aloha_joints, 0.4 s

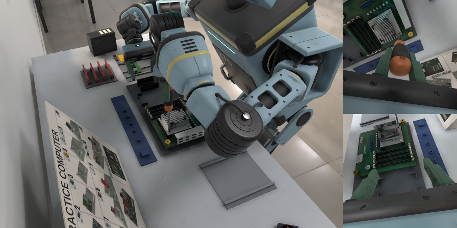R joints 79 65 -50 129 -69 56 -41, 397 -137 130, 0 82 -57, 100 1 0, 90. L joints 121 29 -67 117 101 -110 -128, 406 102 208, 1 0 -100, 63 78 0, 31. Torso joints 358. Base. Camera 659 735 732, -29 -69 -66, -92 40 -2
[2.111, 0.503, -1.166, 2.046, 1.762, -1.926, -2.240, 0.29, 1.387, 1.137, -0.881, 2.246, -1.198, 0.973, -0.721, 0.82, 0.358, 0.000, 0.000, 0.000]

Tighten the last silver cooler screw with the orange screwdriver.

[2.115, 0.498, -1.163, 2.039, 1.768, -1.933, -2.232, 0.00, 1.386, 1.137, -0.881, 2.245, -1.197, 0.973, -0.722, 0.82, 0.358, 0.000, 0.000, 0.000]
